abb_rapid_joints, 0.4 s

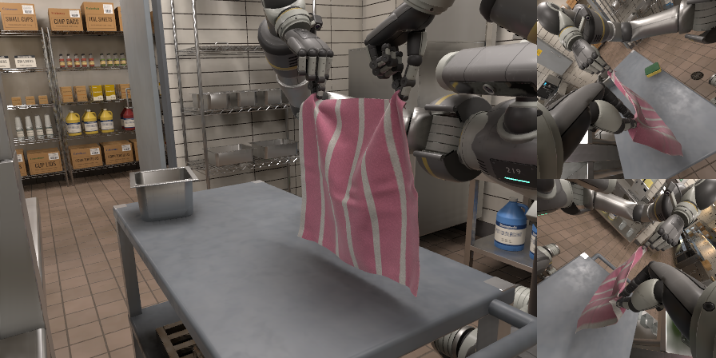R joints 148 46 -59 88 127 -101 -29, 628 -170 1167, 0 0 -100, 0 100 0, 0, tips 12 31 106, 14 42 105, 5 38 53, -9 36 47, -18 35 43. L joints 148 28 -59 87 119 -94 -16, 628 22 1172, 0 0 -100, 1 100 0, 0, tips 12 -31 105, 14 -42 105, 5 -38 53, -8 -36 47, -18 -35 43. Torso joints 79. Camera 1069 449 1201, -46 -85 -24, -87 48 -4
T_ROB_R: MoveAbsJ [148.2,46.5,-59.2,88.0,126.8,-101.5,-28.5], vmax, fine, tool0;
T_ROB_R: g_MoveTo 0.0;
T_ROB_R: Set_thumb [11.7,30.8,105.6];
T_ROB_R: Set_index [14.1,42.3,105.3];
T_ROB_R: Set_middle [5.2,37.7,53.1];
T_ROB_R: Set_ring [-8.9,36.0,46.7];
T_ROB_R: Set_little [-18.3,34.7,42.7];
T_ROB_L: MoveAbsJ [148.5,27.8,-58.7,86.9,119.2,-93.6,-16.2], vmax, fine, tool0;
T_ROB_L: g_MoveTo 0.0;
T_ROB_L: Set_thumb [12.3,-31.0,105.3];
T_ROB_L: Set_index [14.4,-41.9,105.2];
T_ROB_L: Set_middle [5.4,-37.7,52.9];
T_ROB_L: Set_ring [-8.5,-35.7,46.9];
T_ROB_L: Set_little [-18.3,-35.0,42.5];
Set_torso [78.8];

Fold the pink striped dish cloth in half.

T_ROB_R: Set_thumb [14.8,49.9,98.6];
T_ROB_R: Set_index [17.2,26.7,98.1];
T_ROB_R: Set_middle [5.2,37.7,53.0];
T_ROB_R: Set_ring [-9.1,36.2,46.4];
T_ROB_R: Set_little [-17.6,33.9,43.4];
T_ROB_L: Set_thumb [14.5,-49.5,97.8];
T_ROB_L: Set_index [17.3,-24.7,97.3];
T_ROB_L: Set_middle [5.4,-37.7,52.8];
T_ROB_L: Set_ring [-8.9,-35.2,47.5];
T_ROB_L: Set_little [-17.7,-34.2,43.1];
